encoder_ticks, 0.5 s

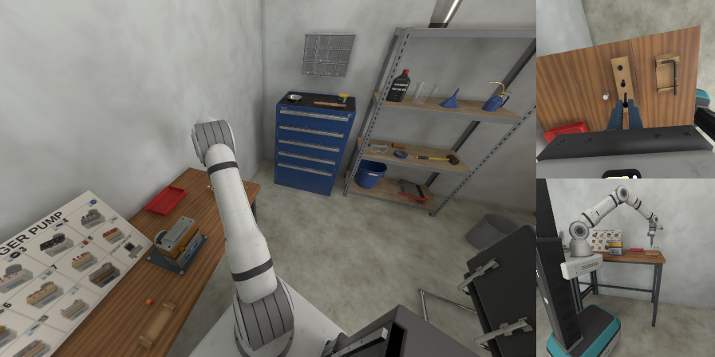R joints 27 46 72 -1 62 48, 647 -305 911, 0 -1 -100, -97 -26 0, 9. Torso joints 455. Base. Head -51 40. Camera -22 84 1496, 48 -59 -64, -77 -63 0
2358,2574,2863,2041,2751,2595,9,455,0,0,2048,1470,2505

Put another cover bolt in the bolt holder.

2358,2586,2875,2041,2727,2595,0,455,0,0,2048,1470,2505
